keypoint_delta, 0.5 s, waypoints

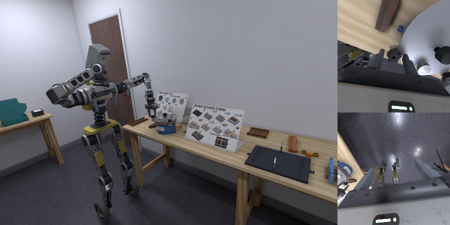R -373 262 946, 0 100 0, -64 0 -77, 110. L -198 551 1525, 0 100 1, 88 0 -47, 50. Base. Camera 699, -3 33 94, 100 9 0

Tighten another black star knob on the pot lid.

R500500500 L500500501498500569502500429 B500500500
